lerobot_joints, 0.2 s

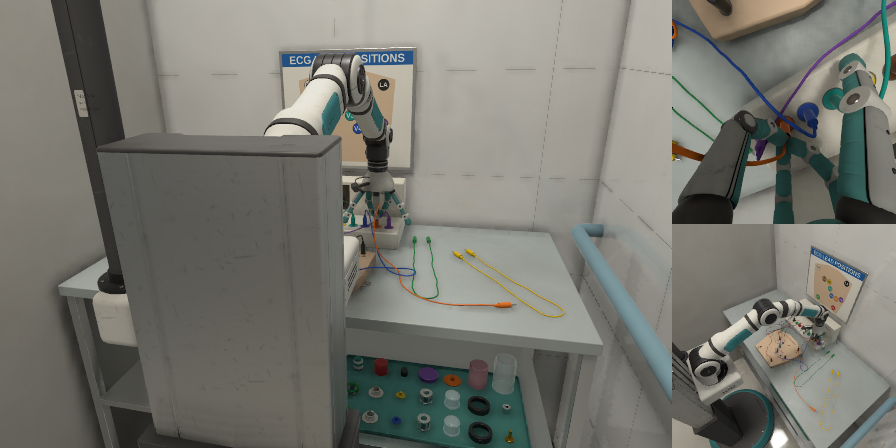R joints 4 60 61 0 59 -9, 751 -51 85, 0 1 -100, 100 8 0, 1, tips 0 -8 133, 94 -31 143, 5 8 134, -5 6 134, -94 -30 144. Torso joints 753. Base. Camera -580 -251 570, 91 23 -35, 23 -97 -3
{"j1.pos": 4.4, "j2.pos": 60.1, "j3.pos": 61.0, "j4.pos": 0.4, "j5.pos": 58.8, "j6.pos": -9.3, "grip.pos": 1, "thumb_x.pos": 0.0, "thumb_y.pos": -8.3, "thumb_z.pos": 132.9, "index_x.pos": 93.8, "index_y.pos": -30.6, "index_z.pos": 143.3, "middle_x.pos": 5.4, "middle_y.pos": 8.3, "middle_z.pos": 134.0, "ring_x.pos": -4.9, "ring_y.pos": 5.8, "ring_z.pos": 134.2, "little_x.pos": -93.7, "little_y.pos": -30.3, "little_z.pos": 143.5, "t1.pos": 752.9, "forward.pos": 0.0, "left.pos": 0.0, "turn_left.pos": 0.0}

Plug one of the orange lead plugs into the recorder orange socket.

{"j1.pos": 4.4, "j2.pos": 60.2, "j3.pos": 61.2, "j4.pos": 0.3, "j5.pos": 58.8, "j6.pos": -9.2, "grip.pos": 0, "thumb_x.pos": 0.0, "thumb_y.pos": 8.1, "thumb_z.pos": 119.3, "index_x.pos": 91.9, "index_y.pos": -29.6, "index_z.pos": 144.3, "middle_x.pos": -5.2, "middle_y.pos": -7.4, "middle_z.pos": 120.3, "ring_x.pos": 4.5, "ring_y.pos": -6.6, "ring_z.pos": 120.5, "little_x.pos": -94.3, "little_y.pos": -30.3, "little_z.pos": 143.0, "t1.pos": 752.5, "forward.pos": 0.0, "left.pos": 0.0, "turn_left.pos": 0.0}
